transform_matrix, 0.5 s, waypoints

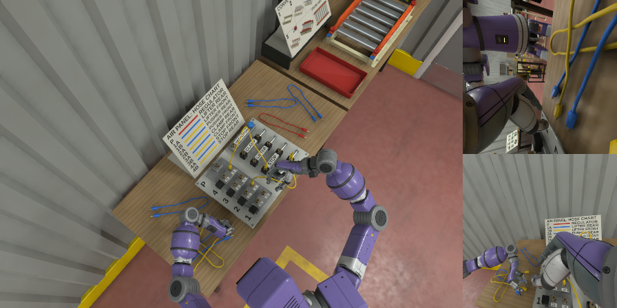R 502 -200 1192, -24 64 -73, 94 35 0, 14, tips 15 26 124, 15 67 125, 6 44 74, -10 40 66. L 510 -6 871, 10 -71 -69, 99 14 0, 12, tips 15 -28 125, 15 -67 126, 7 -44 71, -10 -40 63. Base. Camera 184 113 2370, 39 -18 -90, -46 -89 -2
right matrix: -0.254 0.938 -0.237 0.502 0.686 0.347 0.639 -0.200 0.682 0.000 -0.731 1.192; gripper: 0.014; thumb: 0.015 0.026 0.124; index: 0.015 0.067 0.125; middle: 0.006 0.044 0.074; ring: -0.010 0.040 0.066
left matrix: -0.095 0.990 0.100 0.510 0.686 0.138 -0.714 -0.006 -0.721 0.001 -0.693 0.871; gripper: 0.012; thumb: 0.015 -0.028 0.125; index: 0.015 -0.067 0.126; middle: 0.007 -0.044 0.071; ring: -0.010 -0.040 0.063
base: 0.000 0.000 0.000

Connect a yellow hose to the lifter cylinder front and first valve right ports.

right matrix: -0.254 0.938 -0.237 0.502 0.686 0.347 0.639 -0.200 0.682 0.000 -0.732 1.192; middle: 0.006 0.043 0.075
left matrix: -0.080 0.993 0.084 0.510 0.688 0.116 -0.716 0.000 -0.721 0.001 -0.693 0.876; gripper: 0.013; thumb: 0.015 -0.026 0.125; index: 0.015 -0.066 0.125; middle: 0.007 -0.044 0.074; ring: -0.010 -0.040 0.066
